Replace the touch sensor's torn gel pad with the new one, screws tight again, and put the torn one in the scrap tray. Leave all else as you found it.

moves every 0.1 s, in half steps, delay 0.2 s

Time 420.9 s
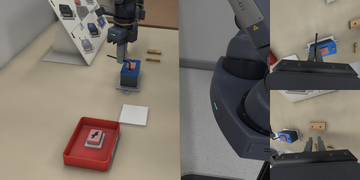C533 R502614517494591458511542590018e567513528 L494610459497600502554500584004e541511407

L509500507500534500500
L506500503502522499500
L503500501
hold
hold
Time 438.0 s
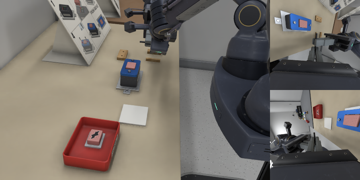C533 R515589453489535407504594535004e571513531 L522590455504564577507423563004e550503358

hold
L502498499500500500516
hold
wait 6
L502490487
L502480476500500500504
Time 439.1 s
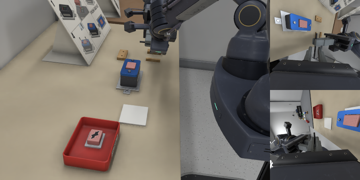C533 R515589453488535407504594534004e571513531 L522590455504564577507423563020e550502358

L497468460498500501500
L493464448494502501517
R505502504501496502500 L481472439482502501500
R506504510504490502500 L471484436473500502529
R507508517508484505500 L466490434467500503500
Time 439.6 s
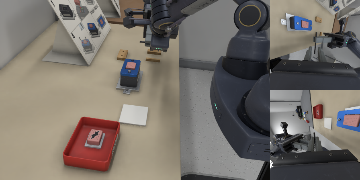C533 R515589453489535407504594534004e571513531 L521584447504565576508424565020e559499355

R512510521509480507500 L467494436466502501540
R515514529510474508500 L468494438466502501533
R516516535512470512500 L468492438467502503531
R517518536513468511500 L465490437465500504500
R517518536515470510500 L465490437466500501514
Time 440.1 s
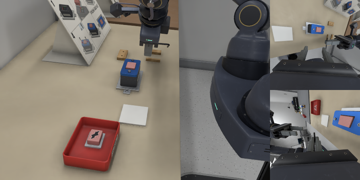C533 R517592458501540408494592540004e570514531 L513582431504583555510445583057e566495357

R517516536513470511500 L465488437466502501500
R518516538513470511500 L464488435465502504512
R517516536513470511500 L468488438465502504500
R517516536513468511500 L468488438467500503509
R515516538513468511500 L472490445470500501500
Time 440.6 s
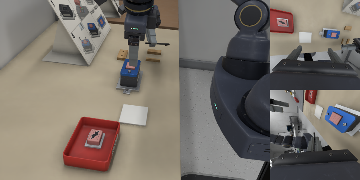C533 R521597468521552417473585546004e567516530 L503579414502596527512473595098e565495360

R513514539513470511500 L477492453475502501504
R515514538513470511500 L485492467482502501500
R515514538513468511500 L490492476488500503500
R516516539513468511500 L496496489
R513518541513470511500
